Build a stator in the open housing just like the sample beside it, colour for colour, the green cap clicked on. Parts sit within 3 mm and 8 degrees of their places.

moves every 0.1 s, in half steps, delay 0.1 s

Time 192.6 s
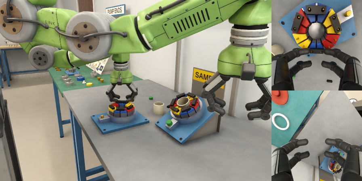C517 R552543351506599511407501536040t518472631i518528631m482527630r482473630e478505363 L486579462501599511400501504034t519524630i518475631m482479629r482521629e408529457

Lt500505500i500495500m500494501r500506501
Lt500504500i500497500
Lt500502500m500496501r500504501
Li500499500
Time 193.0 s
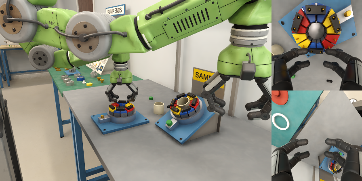C517 R552543351506599511407501536040t518472631i518528631m482527630r482473630e478505363 L486579462501599511400501504042t519529630i518471630m482473630r482527630e408529457

Li500499500
hold
L502488501t500494500i500505500m500505500r500495500
L506470502i500510500
L521456508502506501500i500505500
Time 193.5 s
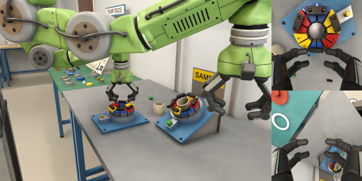C517 R552543351506599511407501536040t518472631i518528631m482527630r482473630e478505363 L487576462502599511400501505034t519524630i518474630m482475630r482525630e409528457

L546454518504514501500t500498500i500505500m500505500r500495500
L574462528508522499500i500503500
L596478534512530496500t500498500e580478501
L607494539515538496500t500497500
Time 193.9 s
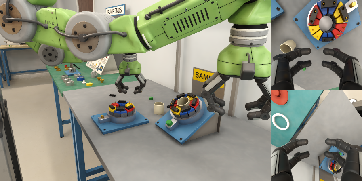C517 R552543351506599511407501536040t518472631i518528631m482527630r482473630e478505363 L501569467504599516402500519027t519522630i518480630m482480630r482520630e423524457

L607504539516542494500t500499499i500503499m500503499r500497499
L605510542516544492500t500499500i500501500m500500501r500500501
L604516544515544489500i500502500m500502500r500498500
L601524544514544488500t500497499i500505498m500505498r500495498
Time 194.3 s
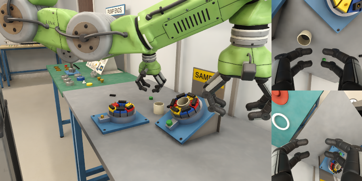C517 R552543351506599511407501536040t518472631i518528631m482527630r482473630e478505363 L524571476513596524412500548023t519520630i518481630m482481630r482519630e439522458

L596532544511540488500t500499500i500499500m500499500r500501500
L584538537508532489500i500498501m500498501r500502501
L564544528507524490500
L540546516506516492500
